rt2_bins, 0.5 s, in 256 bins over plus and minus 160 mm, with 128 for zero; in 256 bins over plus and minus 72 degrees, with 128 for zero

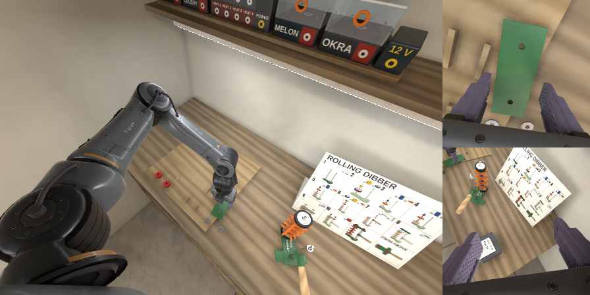R 542 -398 553, 30 66 -69, 94 -10 32, 94. L 374 322 49, 0 0 -100, 49 -87 0, 65. Base. Camera 200 63 839, 32 52 -79, 85 -53 0

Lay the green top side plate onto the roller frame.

0 128 128 128 128 128 128 0 126 127 124 128 128 128 79 128 128 128
